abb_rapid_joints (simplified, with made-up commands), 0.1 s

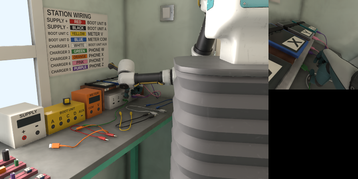R joints 3 27 81 -18 -89 119, 360 -556 49, 21 -21 -96, -43 -90 10, 13, tips 17 27 107, 17 67 108, 6 44 74, -10 40 66, -22 39 60. Torso joints 434. Base. Camera 169 585 361, 14 -96 -23, -99 -14 0
MoveAbsJ [2.6,27.4,81.0,-18.2,-88.5,118.9], v10, fine, tool0;
g_MoveTo 12.7;
Set_thumb [17.3,27.4,106.7];
Set_index [17.4,66.6,107.9];
Set_middle [6.1,43.7,74.3];
Set_ring [-9.8,40.2,66.4];
Set_little [-21.7,39.0,59.9];
Set_torso [433.6];
Set_base [0.0,0.0,0.0];

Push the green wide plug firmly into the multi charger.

MoveAbsJ [4.9,26.3,77.2,-19.4,-86.5,118.7], v200, fine, tool0;
g_MoveTo 12.5;
Set_thumb [17.3,27.2,106.8];
Set_index [16.9,66.6,108.1];
Set_middle [5.6,44.0,74.4];
Set_ring [-9.9,40.0,66.2];
Set_little [-21.5,39.1,60.0];
Set_base [0.0,-0.2,0.0];
